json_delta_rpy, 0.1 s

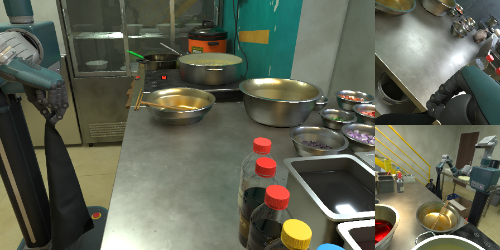R 241 -419 1021, 1 0 -100, 96 26 1, 0, tips 17 42 124, 24 47 125, 6 48 125, -10 43 56, -22 42 51. Camera 474 -988 1253, 10 90 -43, 99 -12 0

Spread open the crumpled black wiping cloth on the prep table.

{}
